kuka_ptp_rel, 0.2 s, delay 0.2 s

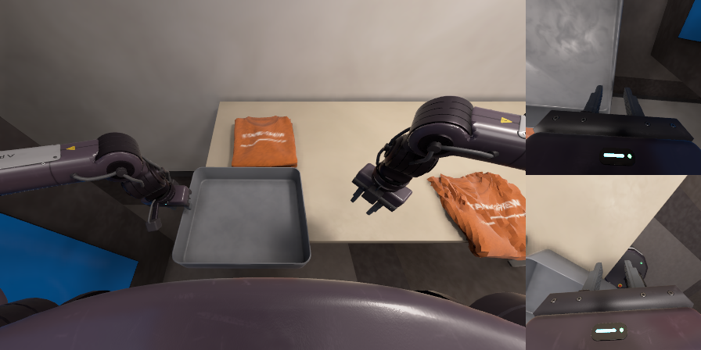R joints 124 68 -128 129 -78 5 17, 361 -283 173, 0 -1 -100, -76 -65 1, 40. L joints 107 66 -126 127 -65 -15 -33, 388 260 105, 17 0 -99, 0 100 0, 38. Torso joints 751. Base. Head 0 55. Camera 126 0 656, 57 0 -82, 0 -100 0

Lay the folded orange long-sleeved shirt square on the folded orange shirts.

R: PTP_REL {A1 -0.07, A2 0.00, A3 -0.05, A4 -0.01, A5 0.08, A6 -0.09, A7 -0.01}
L: PTP_REL {A1 -2.67, A2 -1.12, A3 -0.83, A4 -1.83, A5 2.91, A6 -1.70, A7 -1.31}
